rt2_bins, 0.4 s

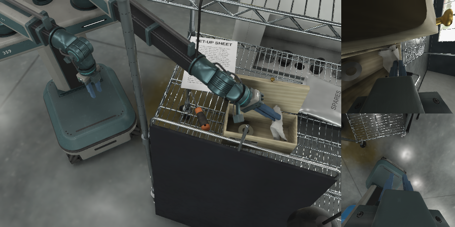R 431 48 823, -1 0 -100, 50 -87 -1, 24. L 880 543 926, 50 66 -56, 34 45 83, 3. Camera 1213 4 1812, -48 22 -85, 44 90 -1

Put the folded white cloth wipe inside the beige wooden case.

0 128 128 128 128 128 128 177 137 135 108 106 145 127 254
